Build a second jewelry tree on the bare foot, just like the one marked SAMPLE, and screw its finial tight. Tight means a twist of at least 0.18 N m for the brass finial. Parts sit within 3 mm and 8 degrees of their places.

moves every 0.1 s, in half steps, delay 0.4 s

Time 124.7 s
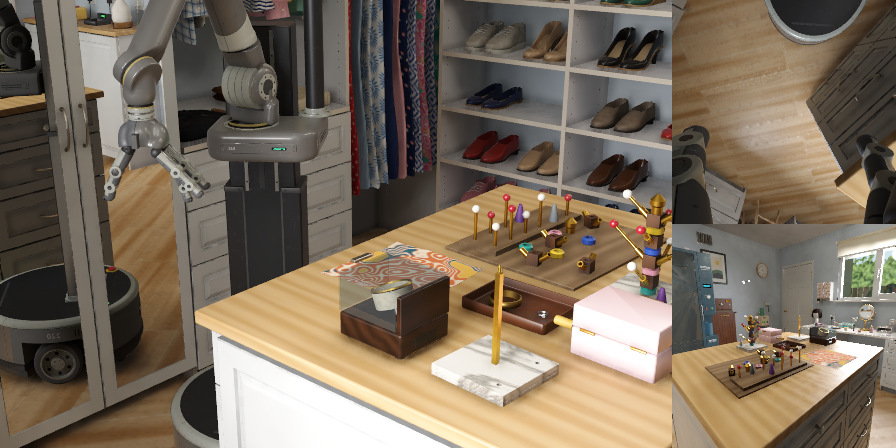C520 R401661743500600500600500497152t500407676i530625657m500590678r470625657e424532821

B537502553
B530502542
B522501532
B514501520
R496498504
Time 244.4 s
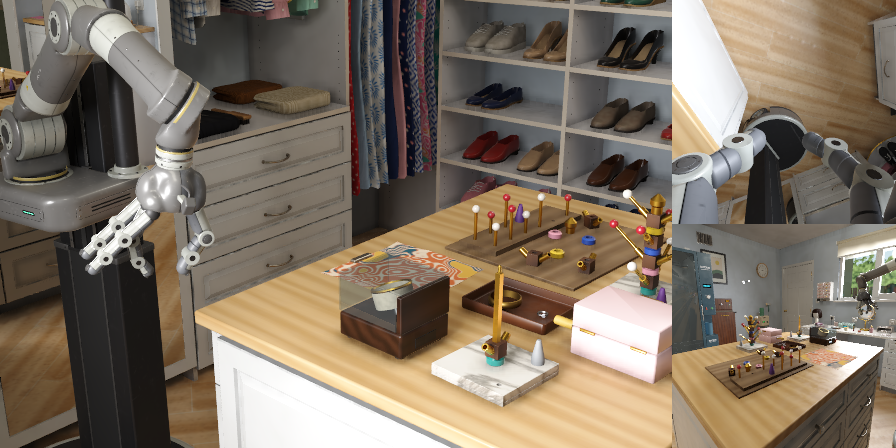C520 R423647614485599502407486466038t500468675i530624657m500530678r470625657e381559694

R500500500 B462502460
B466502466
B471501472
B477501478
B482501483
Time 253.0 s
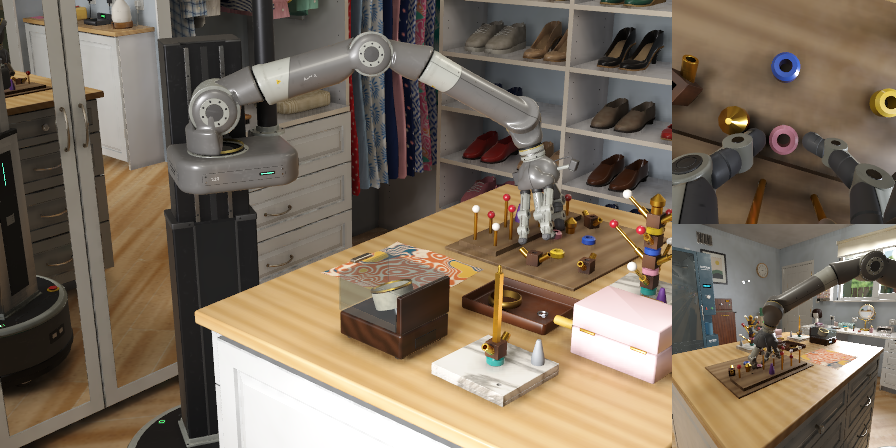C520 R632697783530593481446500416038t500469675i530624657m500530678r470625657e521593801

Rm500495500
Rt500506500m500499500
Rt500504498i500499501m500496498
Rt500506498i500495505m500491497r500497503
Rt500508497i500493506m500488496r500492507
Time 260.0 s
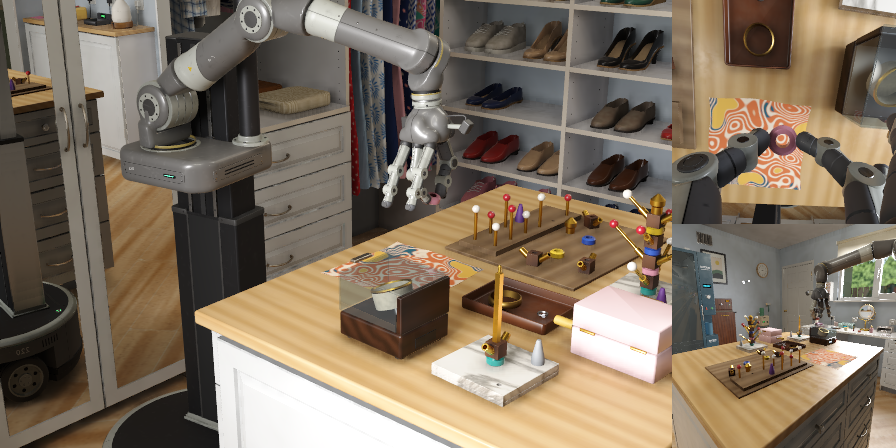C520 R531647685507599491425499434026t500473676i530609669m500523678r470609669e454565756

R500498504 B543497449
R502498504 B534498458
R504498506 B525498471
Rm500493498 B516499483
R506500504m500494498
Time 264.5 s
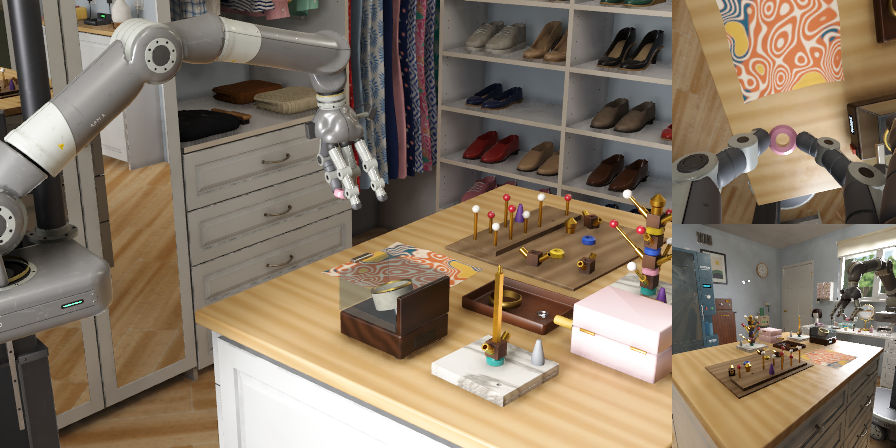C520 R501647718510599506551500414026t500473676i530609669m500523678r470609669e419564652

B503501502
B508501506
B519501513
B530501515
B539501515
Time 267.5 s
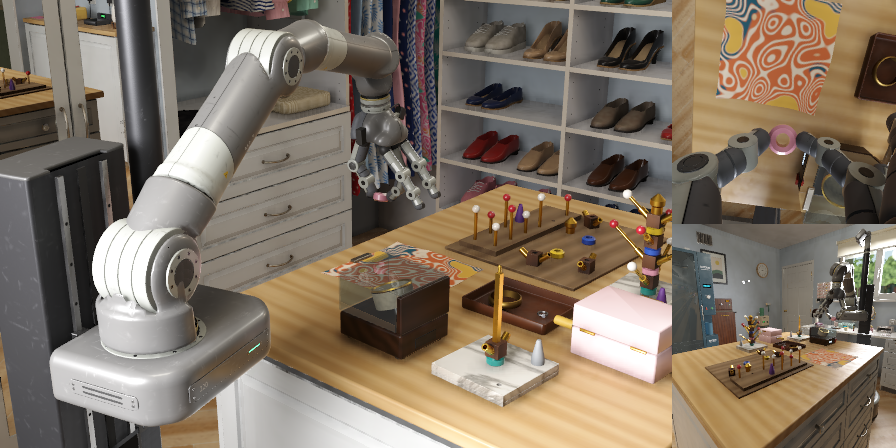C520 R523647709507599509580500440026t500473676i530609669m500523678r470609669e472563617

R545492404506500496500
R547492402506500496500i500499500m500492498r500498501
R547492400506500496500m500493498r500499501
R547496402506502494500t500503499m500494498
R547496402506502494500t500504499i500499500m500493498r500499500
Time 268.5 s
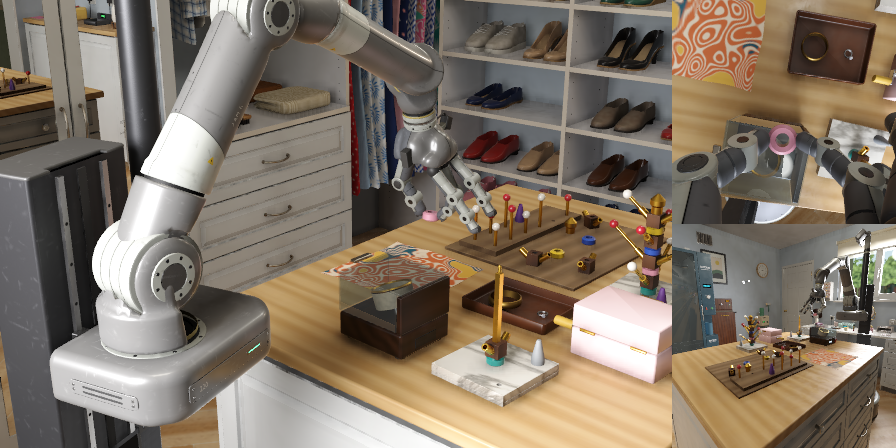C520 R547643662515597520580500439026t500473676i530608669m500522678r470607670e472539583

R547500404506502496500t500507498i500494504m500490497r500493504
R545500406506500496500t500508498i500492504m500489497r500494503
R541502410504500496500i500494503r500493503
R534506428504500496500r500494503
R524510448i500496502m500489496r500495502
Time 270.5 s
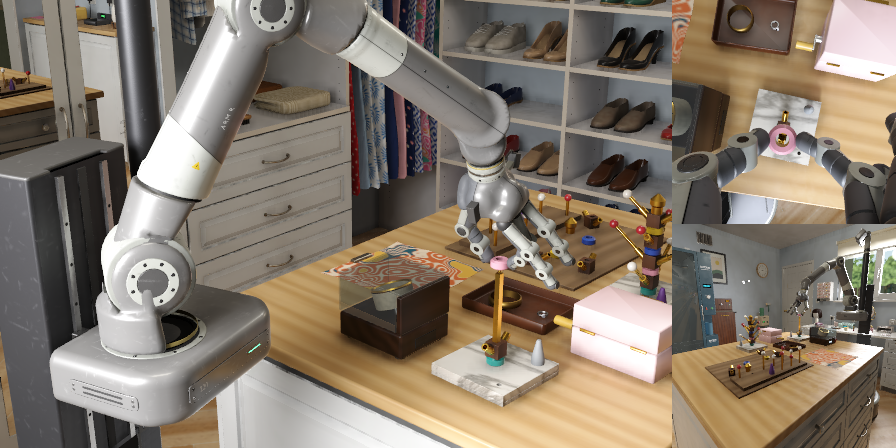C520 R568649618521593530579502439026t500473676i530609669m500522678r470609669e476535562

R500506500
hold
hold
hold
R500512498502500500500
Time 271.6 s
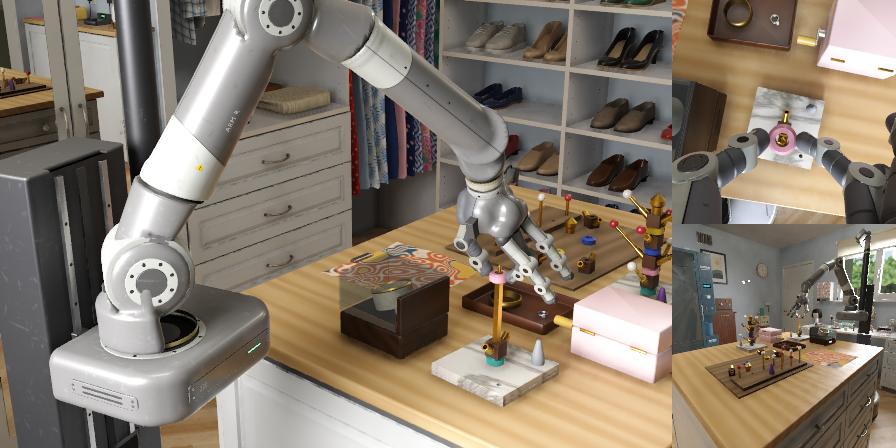C520 R568656618521593531579503439026t500473676i530609669m500522678r470609669e480537562

R498562498506502496500i500494504m500491497r500494504
R498554498504500496500t500506498i500493504m500490497r500492505
R498544502t500505499i500494503m500490497r500492504
R498532502i500495502m500492497r500494503
R496522502i500495502m500491497r500496502
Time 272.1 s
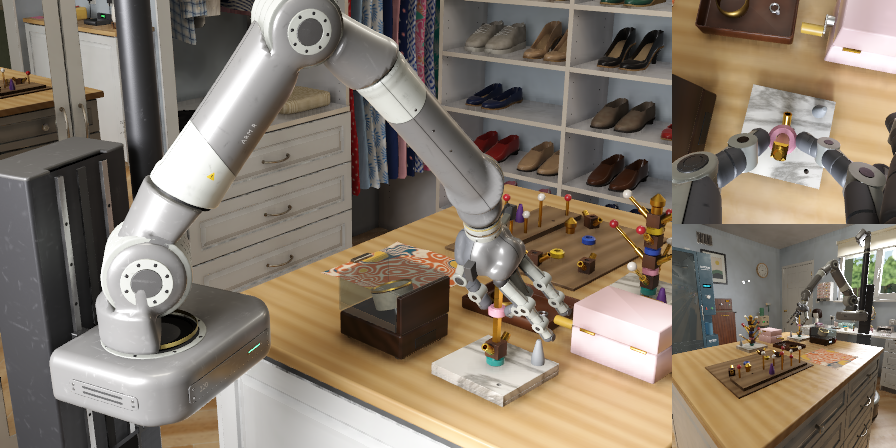C520 R568675617524590537579505439022t500475675i530606671m500521678r470606670e490543558

Rt500501500i500498501m500494498r500499500
R498512500i500501500m500495499r500501499
Rm500498499r500501499
Rt500499500m500500499r500501500
Rt500497500m500501499
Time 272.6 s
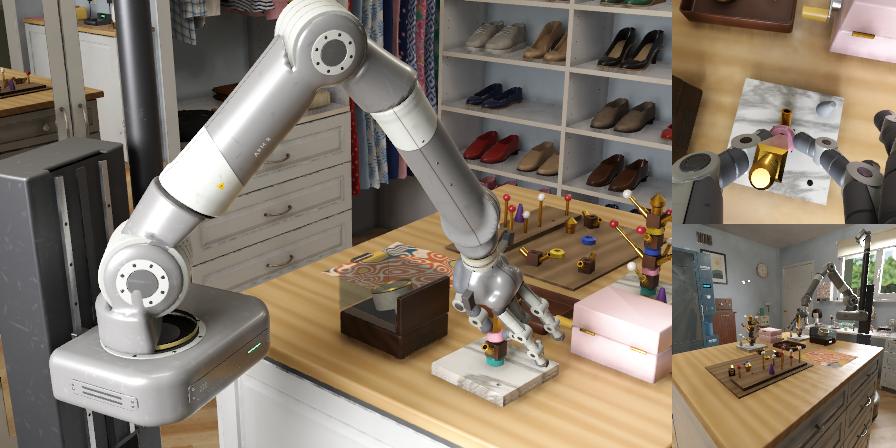C520 R568682617525589538579504439019t500478674i530598674m500521677r470598675e495547557

Rt500496501m500502500
Rt500495501m500502500
R500504500498500500500t500490501i500512493m500508500r500512493
Rt500489501i500516490m500509500r500516490
Rt500491501i500519487r500519487
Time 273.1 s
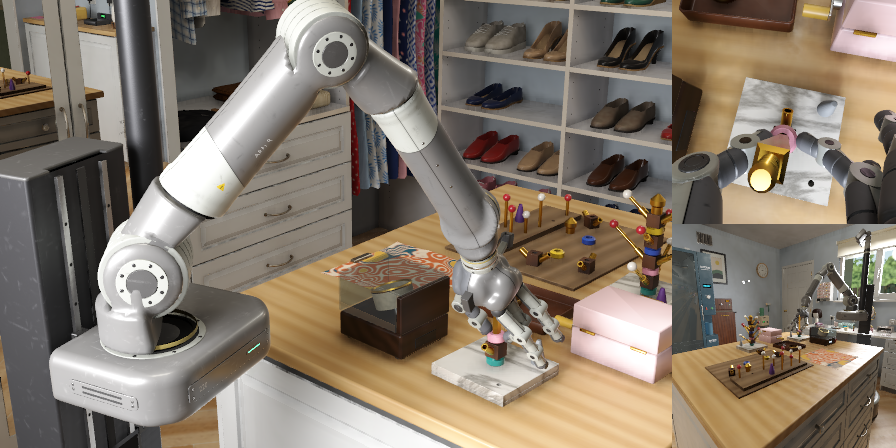C520 R568683618525589539579505439024t500476674i530600674m500524677r470599674e496547556

R500498500t500497501i500513490m500503501r500515489
Ri500510492r500511492
Rt500501500m500499500r500507495
Rm500499500
Ri500501499r500501499
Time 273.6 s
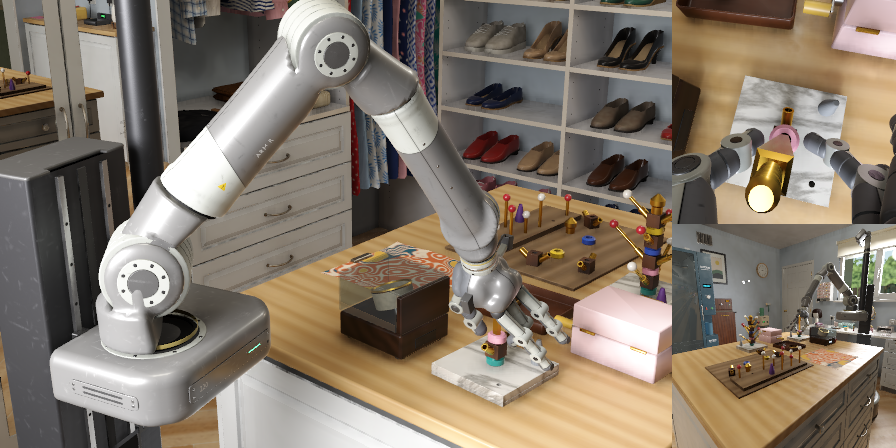C520 R568683618524589538579504439045t500465676i530616664m500533678r470615664e496547557

hold
R500496500
R500486500r500502498
R502472502500498500500
R508456512496492500500
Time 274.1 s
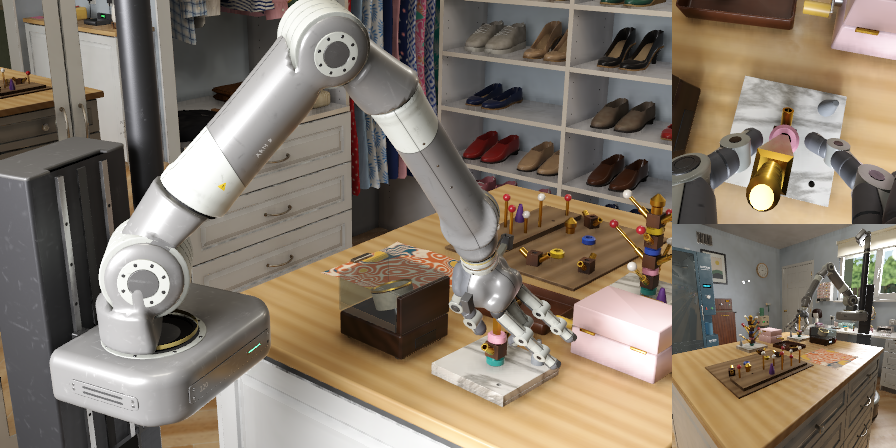C520 R568683618525589538579504439044t500465676i530624658m500532678r470623658e496547557

R518444526492484498500r500503497
R528436546490478498500
R530432560488472498500
R528428568486470498500
R522428572486468498500
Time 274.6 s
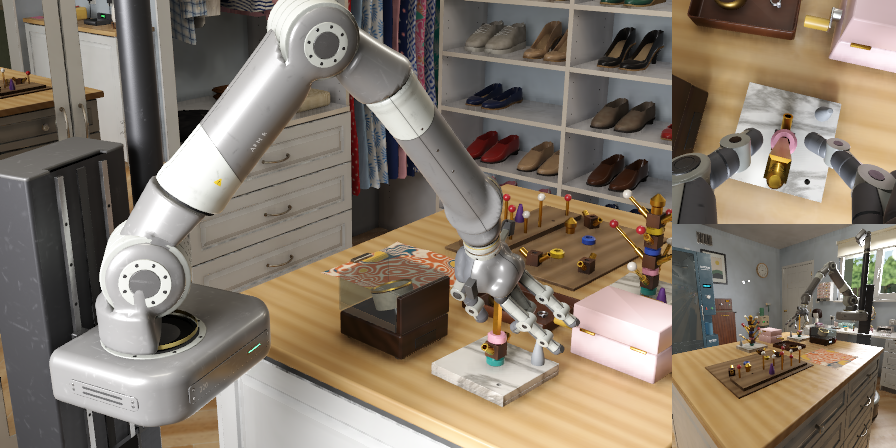C520 R571672622522590536584501446044t500465676i530624657m500532678r470623659e491544561

R510432574486468496500
R498434574486468496500
R484434574486468496500
R470436570486468496500
R454442566486468498500
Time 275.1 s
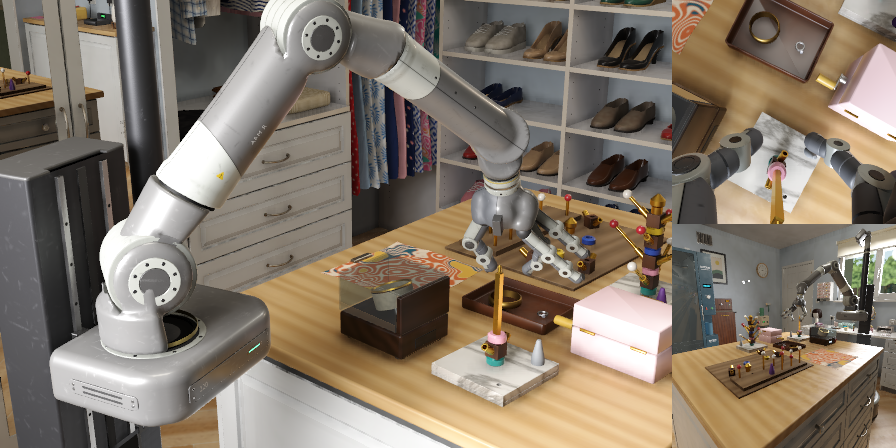C520 R576653641515594530596494473044t500465676i530624657m500532678r470622659e490545572

R440446560486468498500
R428452554486470498500
R424454548486470498500r500502498
R430460540488474498500t500504499i500498501m500495499r500501499
R440466532490480498500t500502500i500501500m500498500r500502498
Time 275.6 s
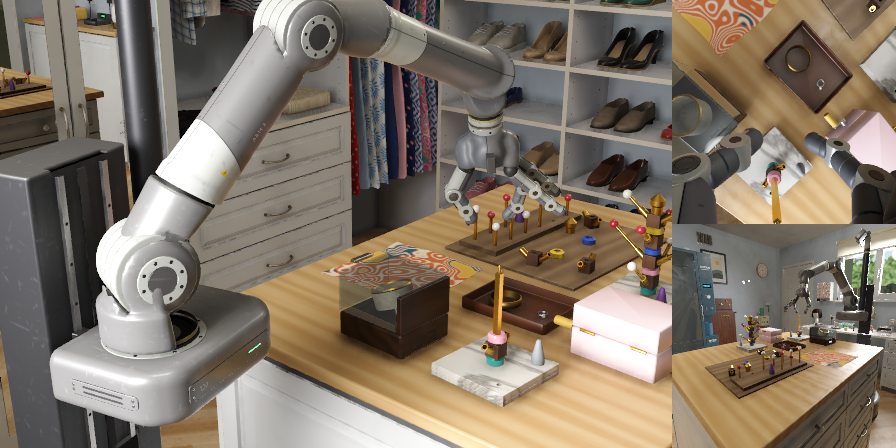C520 R564637659510597521599489505044t500465676i530624657m500532678r470622659e485546581

R460476522494486500500t500503499i500500501m500496499r500502498
R480482516496492500500t500499500i500502499m500501500r500503497
R494492508t500500501r500505496
Rt500500501m500501501
Rr500504496
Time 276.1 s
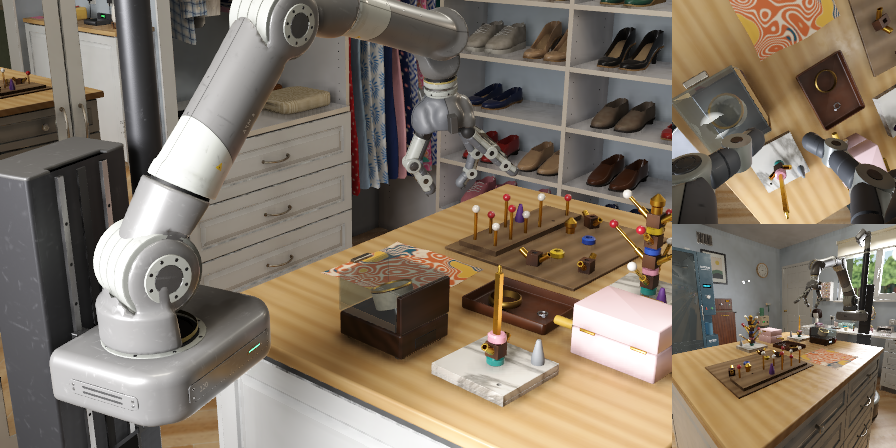C520 R548627668509599514596488525038t500468675i530625657m500529677r470621660e478543585

Rr500501499
hold
B493500496
B482500490
B469500484
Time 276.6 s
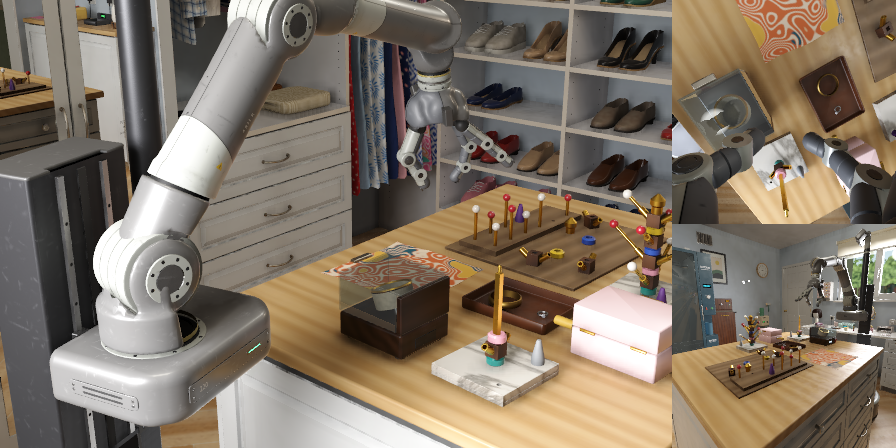C520 R548627668508599513596488525039t500468676i530625657m500530678r470625657e478543586

B458501478
R498498500 B449501472
B443502470
B439502468
B437502468
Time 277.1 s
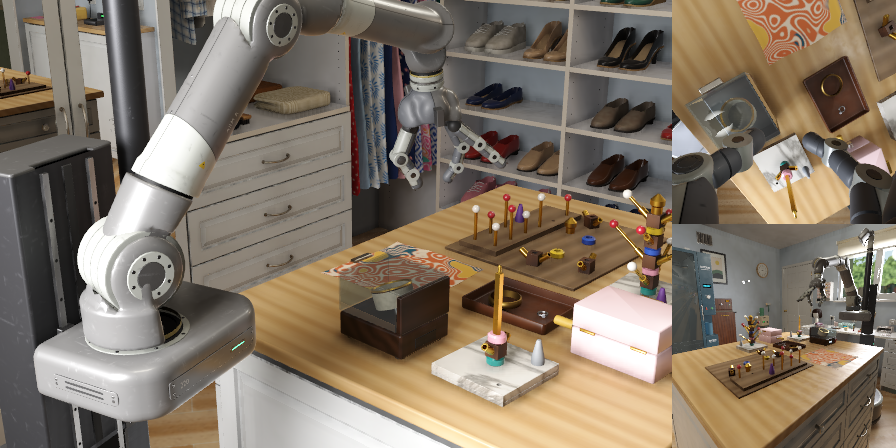C520 R541627669509599513597488520039t500468676i530625657m500530678r470625657e468543589

B439502469
B443502470
B450501475
B460501480
B471501484
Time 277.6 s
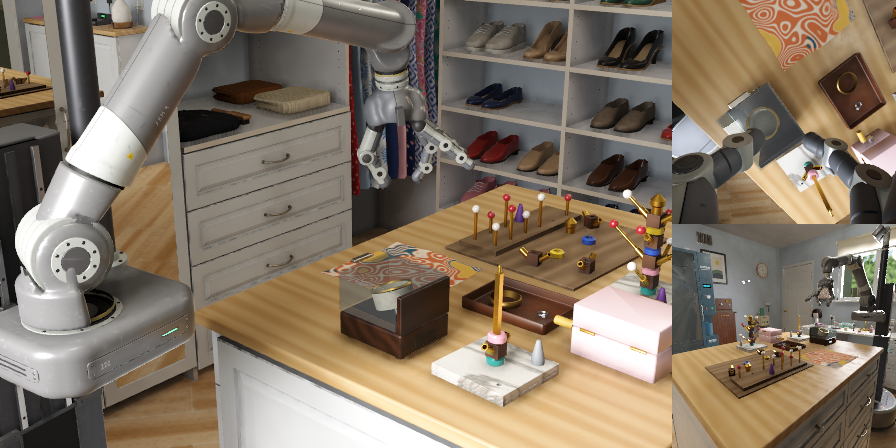C520 R526627671511599512599488509039t500468676i530625657m500530678r470625657e444543601

R502502496 B483500491
B493500498
R502500500 B496500497
B494500493
B489500488
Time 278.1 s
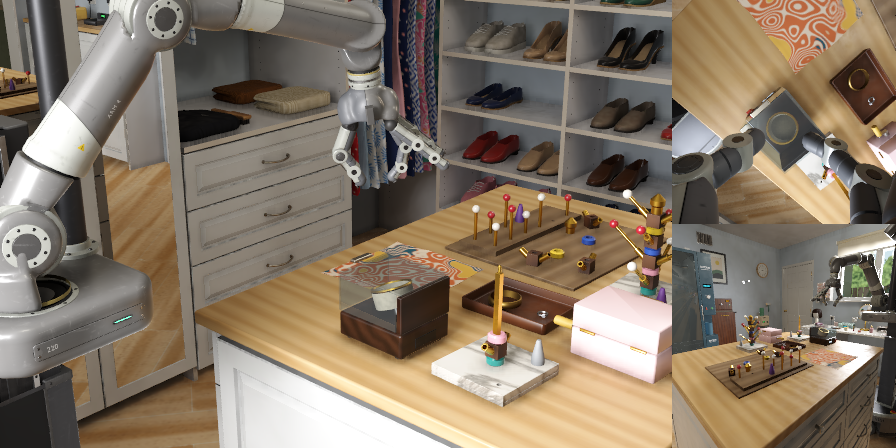C520 R517627673512599511599488502039t500468676i530625657m500530678r470625657e430543609

B484501483
B479501478
B475501476
B472501473
R498498500 B468501468
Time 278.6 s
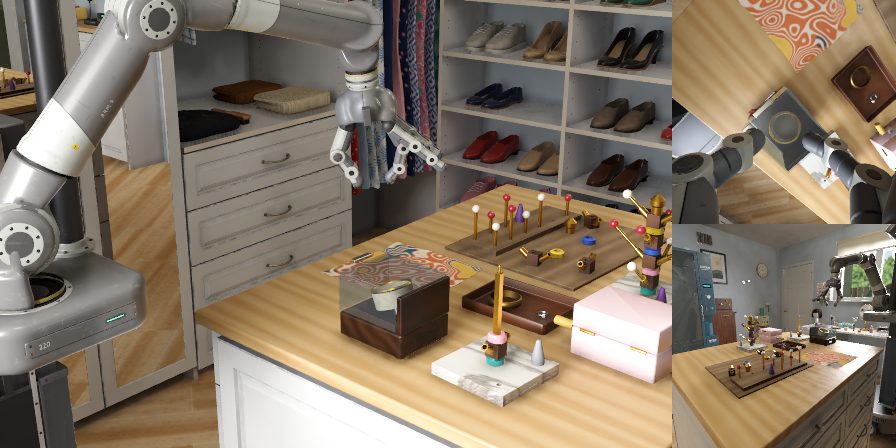C520 R517627671512599511599488498039t500468676i530625657m500530678r470625657e427543610

B463501464
B459502460
R498500502 B456502456
R500500498 B453502454
B449502450
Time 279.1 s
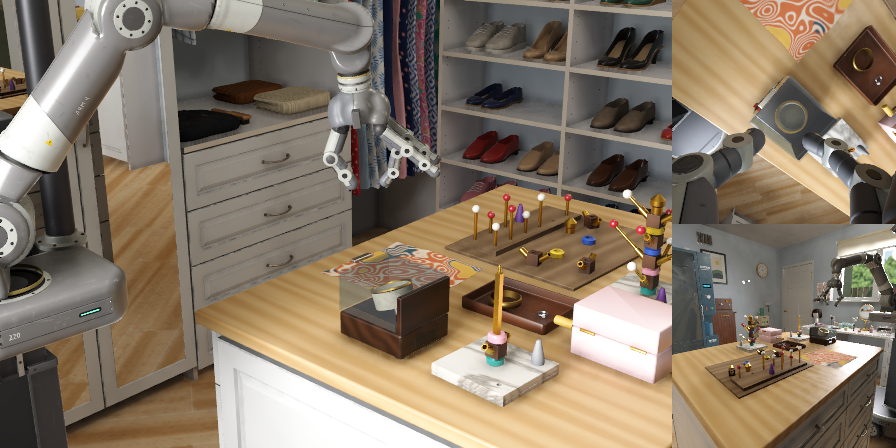C520 R512627664513599509598488485039t500468676i530625657m500530678r470625657e416543615

B446503446
B444503443
B441503441
B438504439
B435504436
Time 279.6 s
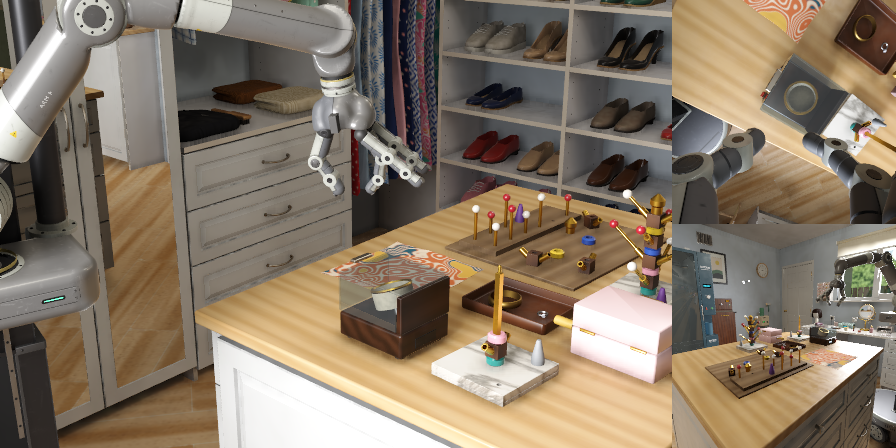C520 R505627655514599507594488468039t500468676i530625657m500530678r470625657e401543625

R500500500 B434504435
R500500500 B432505432
R500500498 B430505430
B429505431
B429505430
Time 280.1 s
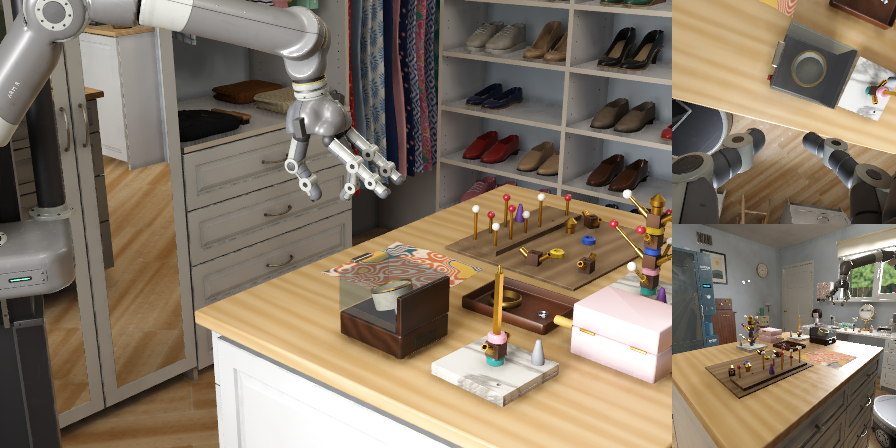C520 R492627646516599503582488444039t500468676i530625657m500530678r470625657e385543642

B427505428
B426505427
B426506426
B426506426
B426506428
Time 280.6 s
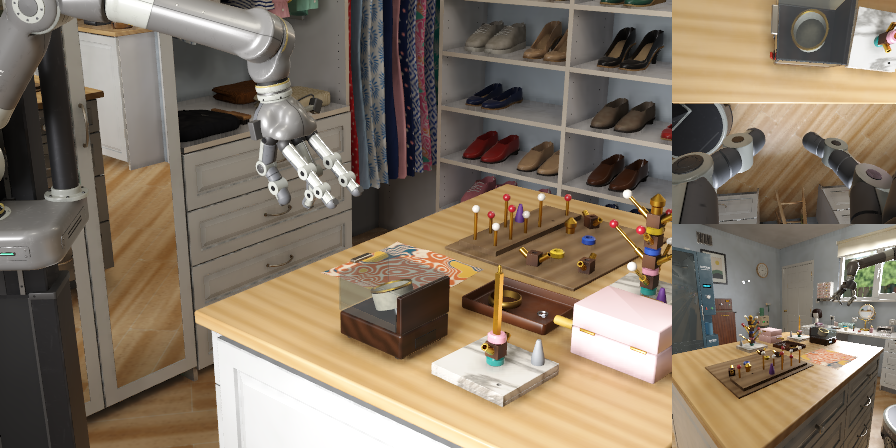C520 R476627639516599498564488424039t500468676i530625657m500530678r470625657e372543666

B427505429
B428505430
B429505430
B429505431
B431505433
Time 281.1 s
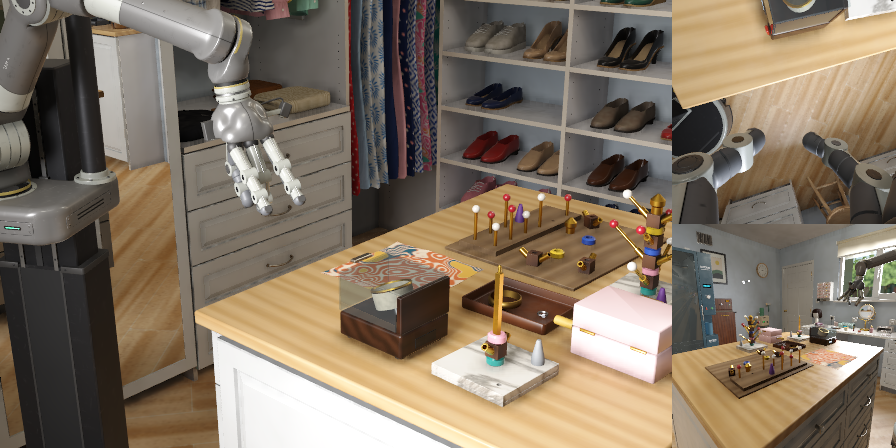C520 R460627638515599494542488410039t500468676i530625657m500530678r470625657e366543693

B433505434
B435505437
B437504440
B439504444
R502500500 B441504445
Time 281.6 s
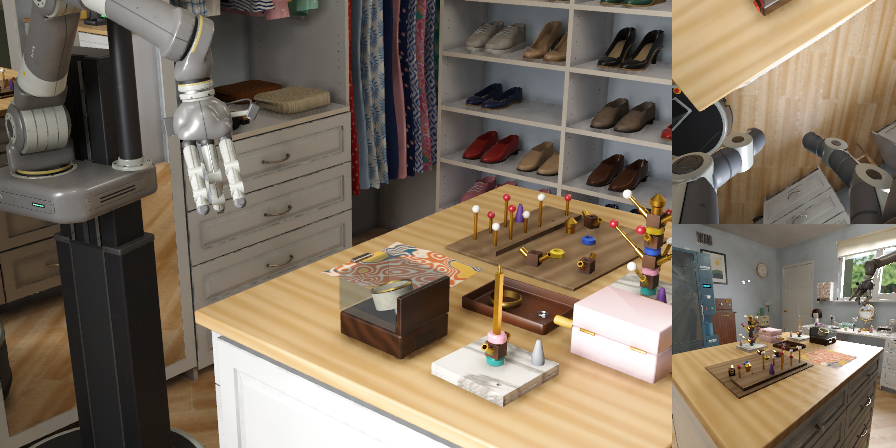C520 R441627641512599490513488402039t500468676i530625657m500530678r470625657e368543719

B445503448
R500500500 B448503453
B451502455
B454502458
B458502462
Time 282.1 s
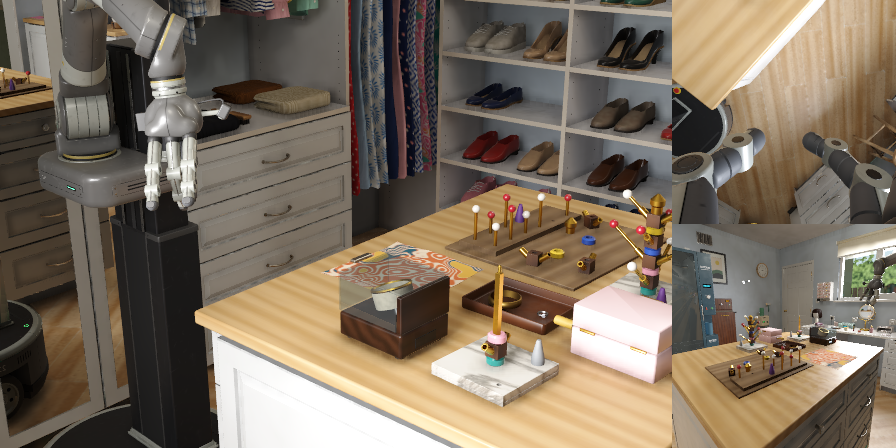C520 R429627648510599487490488401039t500468676i530625657m500530678r470625657e375543741

B462501465
R500500500 B466501470
R502500500 B469501472
B473501476
B477500481
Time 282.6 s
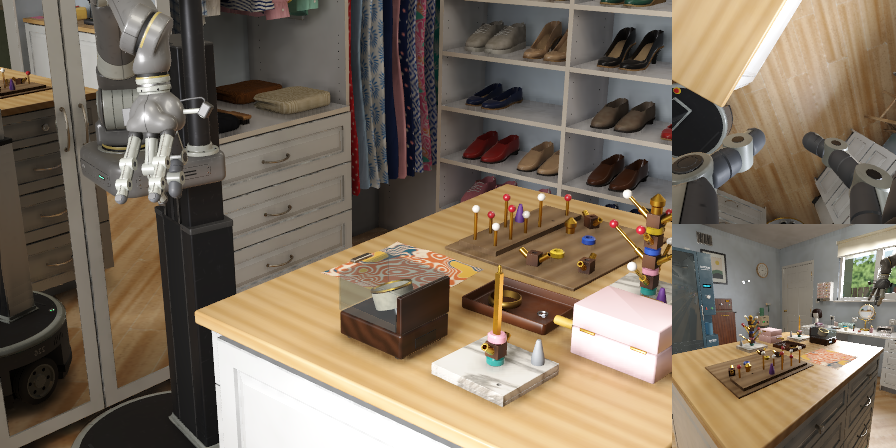C520 R422627653508599486475488404039t500468676i530625657m500530678r470625657e384543755

B481500485
R502500500 B485500487
B490500490
B495500494
B497500497
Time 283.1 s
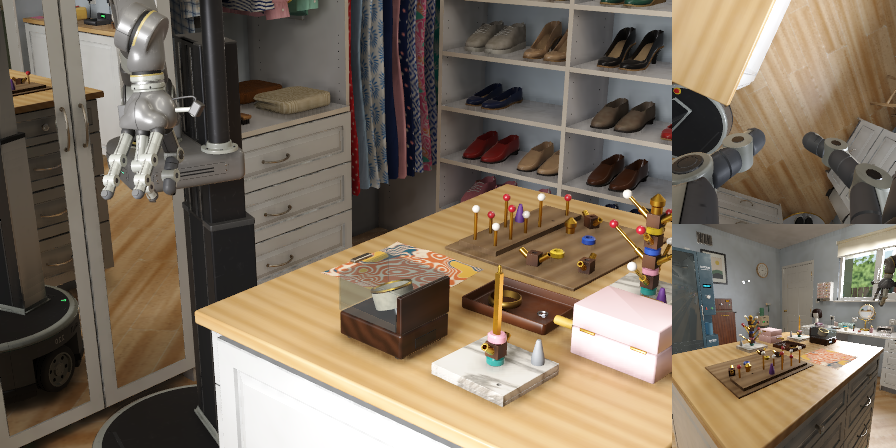C520 R419627658506599485466488407039t500468676i530625657m500530678r470625657e391543763

B494500503
B486500511
B477500521
B469499531
R506498502 B461498540
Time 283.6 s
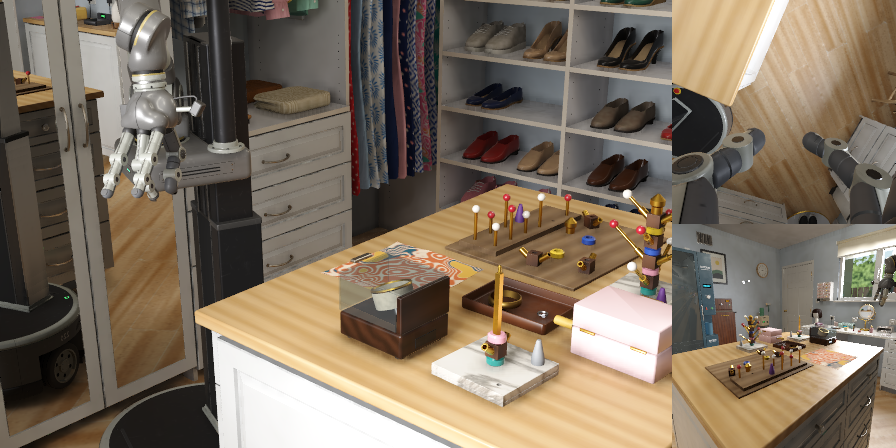C520 R420627659506599485465488407039t500468676i530625657m500530678r470625657e394543764

B454498545
R504500504 B447497550
B442496556
R504498504500498500500 B438496558
B434496559
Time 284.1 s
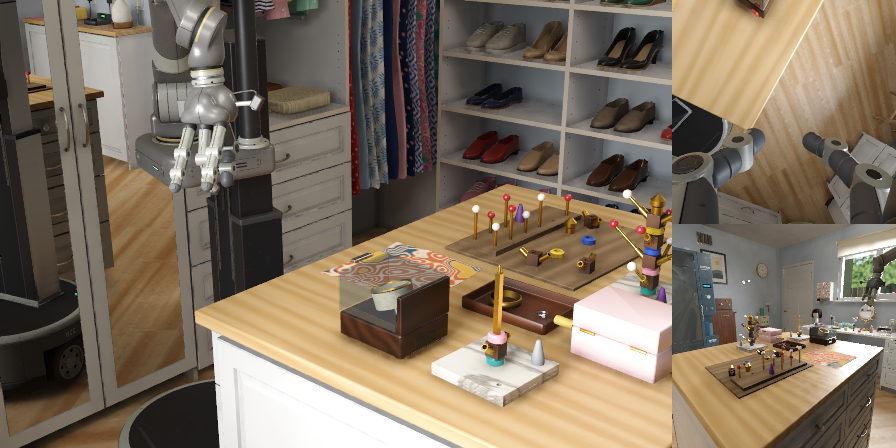C520 R461627673508599486477489403039t500468676i530625657m500530678r470625657e417543773

B432495562
B431495563
B431495560
B432496558
B435496556
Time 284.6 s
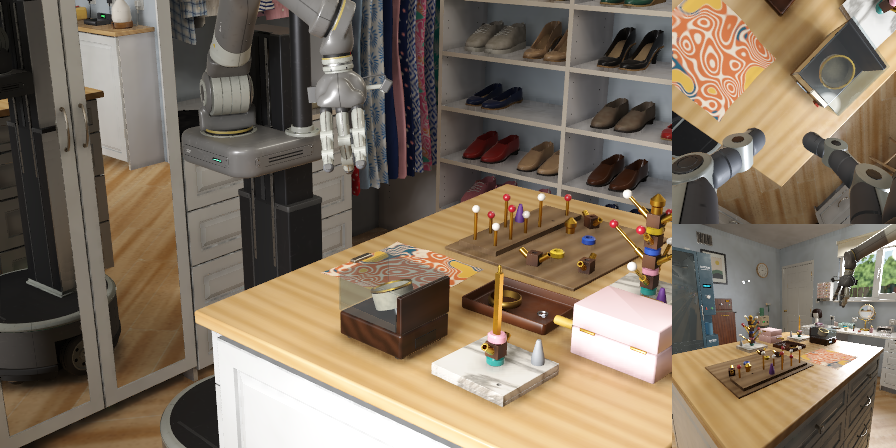C520 R519627705511599489498489401039t500468676i530625657m500530678r470625657e459543796

B439496554
R498500500 B444496550
B449497543
B456498536
B463498531
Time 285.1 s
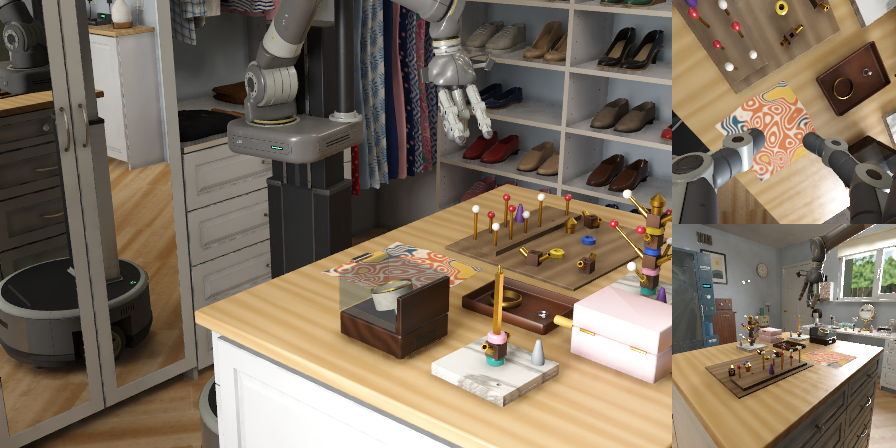C520 R575627755513599491521489403039t500468676i530625657m500530678r470625657e496543829

B471498525
R498500498 B480499517
R496500494 B489499508
R494500492500502498500
hold
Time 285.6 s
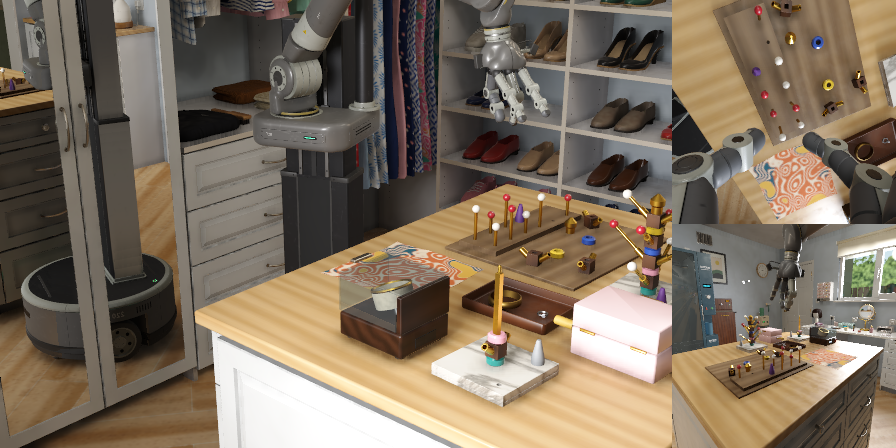C520 R603627792514599493535488407039t500468676i530625657m500530678r470625657e514543854

hold
hold
R500500500 B501500502
B505500509
B512500523
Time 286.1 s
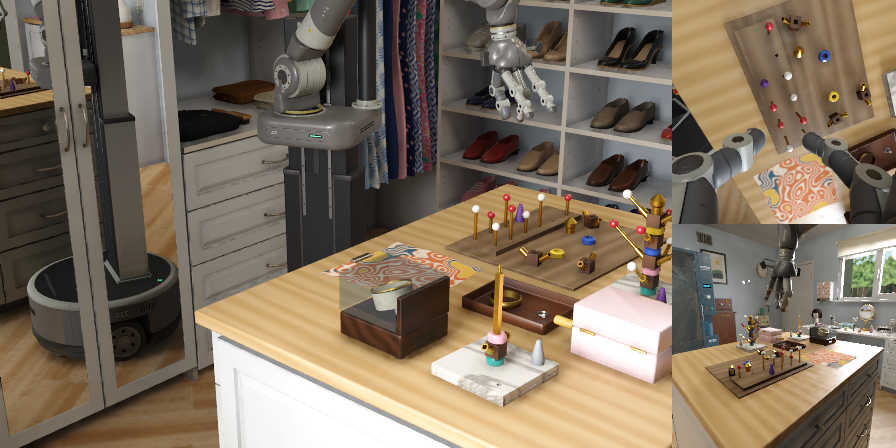C520 R605627795515599493535488407039t500468676i530625657m500530678r470625657e515543857

R500500500 B519501539
R502500502 B525501552
B530502562
B533502571
R500500502 B536503575
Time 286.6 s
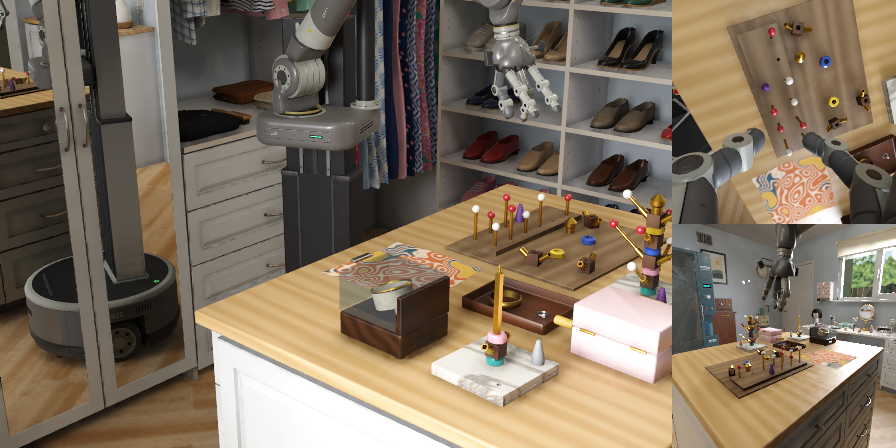C520 R612627800515599494542488410039t500468676i530625657m500530678r470625657e517543854

B538503577
B538503576
B536503573
B533503567
B529503558
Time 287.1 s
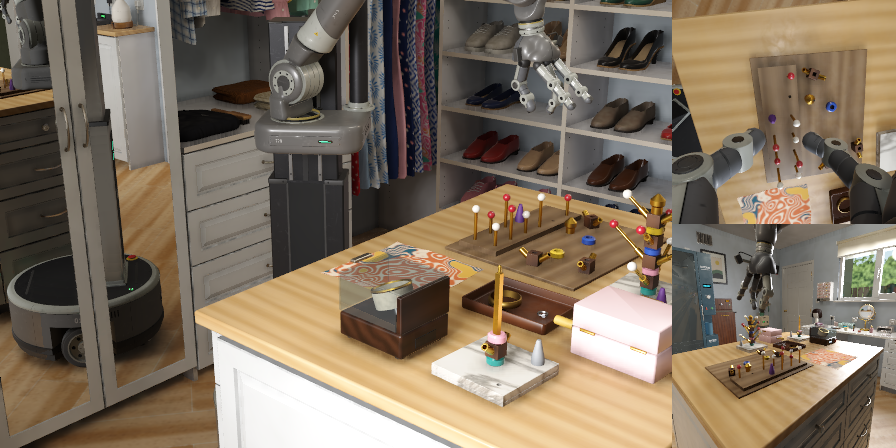C520 R631627820516599498564488424039t500468676i530625657m500530678r470625657e525543848

B524502547
R500498498 B517502533
B511501520
R498500500
R498500498
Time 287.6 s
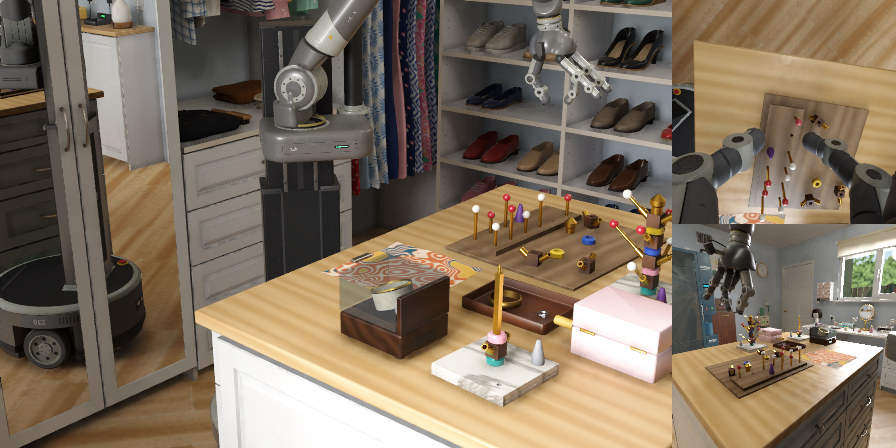C520 R643627840516599502579488440039t500468676i530625657m500530678r470625657e533543844

hold
hold
hold
R504508488498496500500
R508518476496490502500
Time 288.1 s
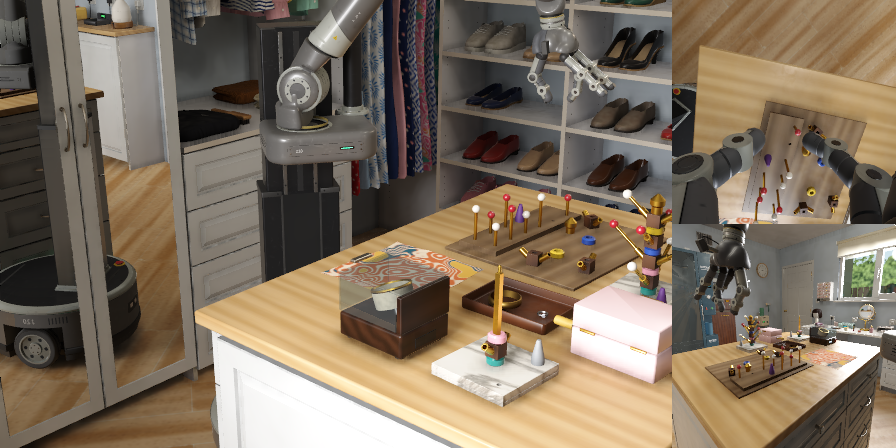C520 R643627842516599502581488442039t500468676i530625657m500530678r470625657e535543843

R514538462494482504500
R520558452492474506500
R522568444490470506500
R522570444488468506500
R520570446488466504500
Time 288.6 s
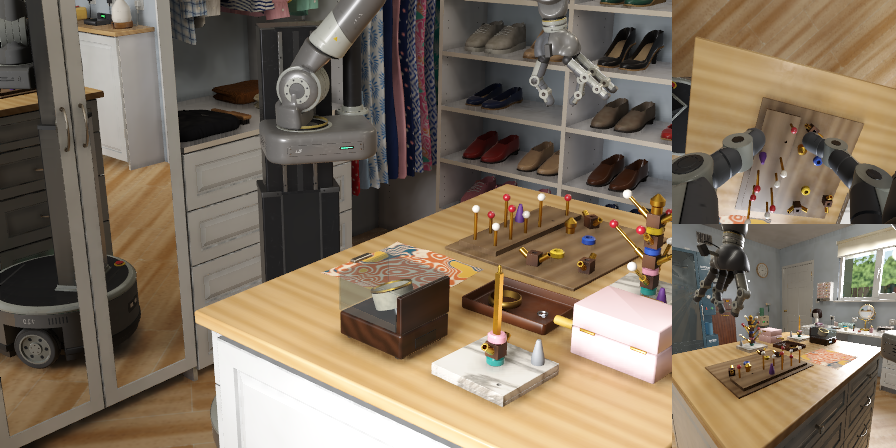C520 R645631837515599501585488449039t500468676i530625657m500530678r470625657e538546841

R520570448488466504500
R518568448488466506500
R520568450488466506500
R520570450488466506500
R518572450488466504500
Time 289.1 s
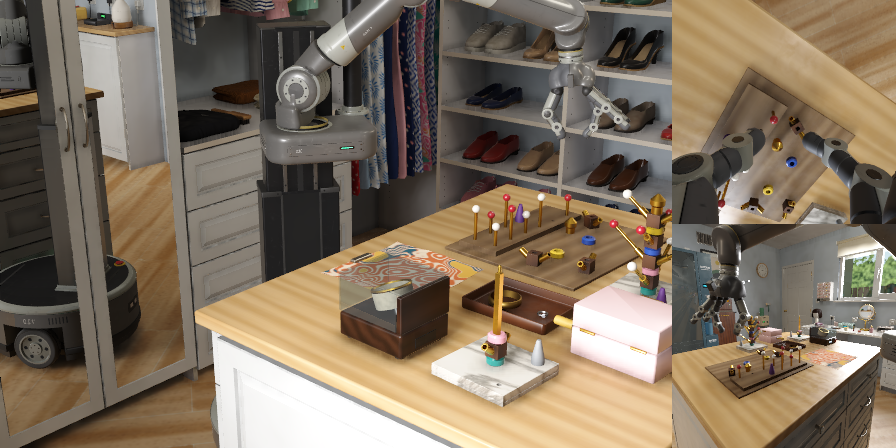C520 R651651822509599494597490479039t500468676i530625657m500530678r470625657e549558835

R516576450488466504500
R516578454488468504500
R516578462488472504500
R512570472490476504500
R506550486494484502500
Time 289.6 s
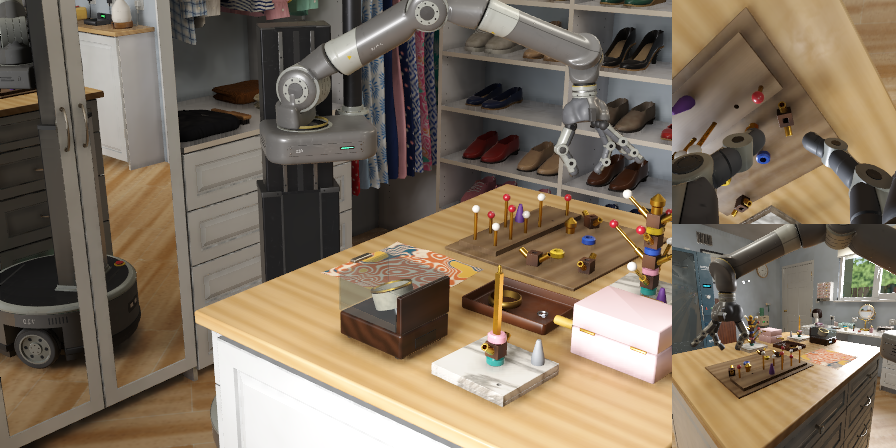C520 R657673806506599485599496516039t500468676i530625657m500530678r470625657e559572830

R502530496
R498514500498498498500
hold
hold
hold
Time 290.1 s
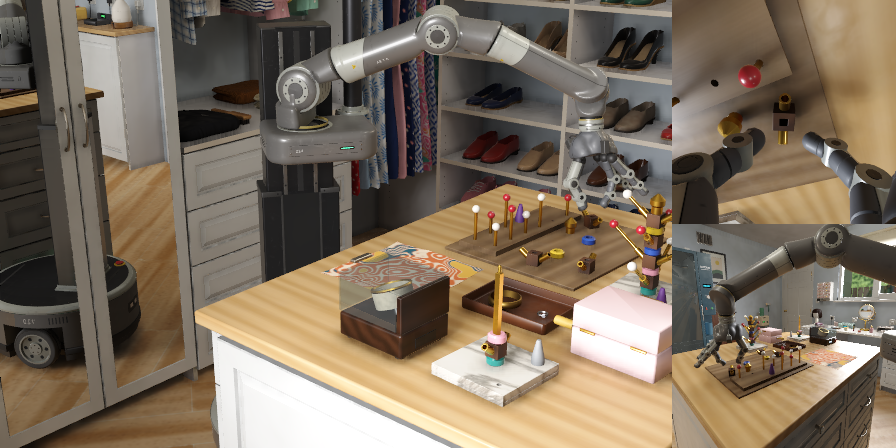C520 R659687801506598481595500531039t500468676i530625657m500530678r470625657e564583828

hold
R500512502
R500524502
R500532500
R500534500502500500500
R498528500
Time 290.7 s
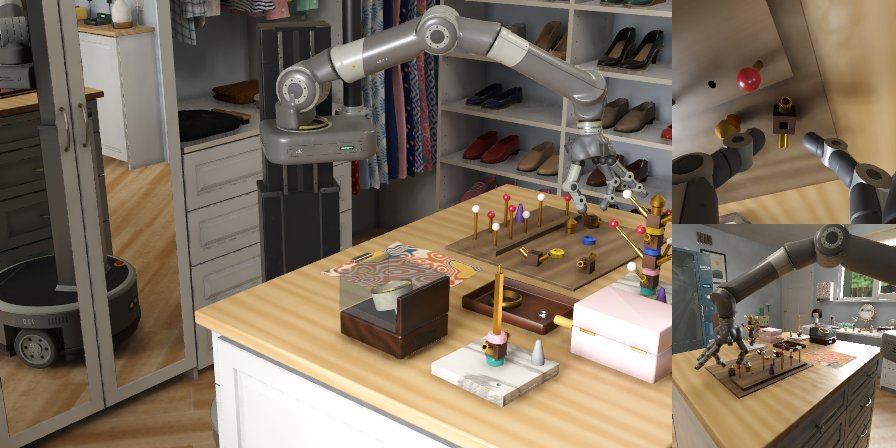C520 R659688801507598480595500532039t500468676i530625657m500530678r470625657e564583828

R500518500500500500500
R500508500
hold
hold
Rt500506500m500494500
